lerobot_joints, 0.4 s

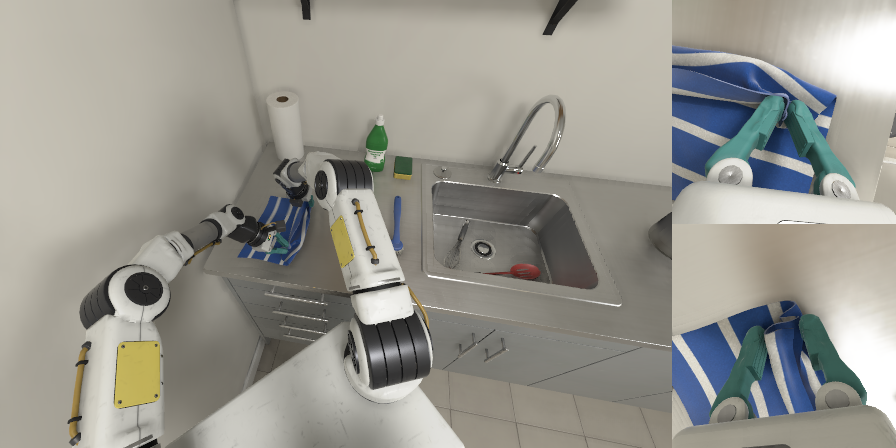R joints 23 66 21 66 -50 44 -113, 605 -336 937, 18 -29 -94, -75 -66 7, 26. L joints -10 76 37 59 0 49 -121, 481 -187 944, -23 -54 -81, -65 70 -29, 2. Torso joints 762. Camera 6 -45 1657, 50 -35 -79, -57 -82 0
{"right_j1.pos": 23.2, "right_j2.pos": 66.2, "right_j3.pos": 20.7, "right_j4.pos": 66.5, "right_j5.pos": -49.9, "right_j6.pos": 43.9, "right_j7.pos": -113.1, "right_grip.pos": 37, "left_j1.pos": -10.4, "left_j2.pos": 75.9, "left_j3.pos": 37.1, "left_j4.pos": 59.5, "left_j5.pos": 0.3, "left_j6.pos": 48.9, "left_j7.pos": -121.0, "left_grip.pos": 3, "t1.pos": 762.1}

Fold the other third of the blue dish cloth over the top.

{"right_j1.pos": 24.6, "right_j2.pos": 67.3, "right_j3.pos": 23.1, "right_j4.pos": 65.0, "right_j5.pos": -48.0, "right_j6.pos": 42.2, "right_j7.pos": -114.7, "right_grip.pos": 37, "left_j1.pos": -10.3, "left_j2.pos": 75.9, "left_j3.pos": 37.1, "left_j4.pos": 59.5, "left_j5.pos": 0.3, "left_j6.pos": 48.9, "left_j7.pos": -121.1, "left_grip.pos": 3, "t1.pos": 762.1}
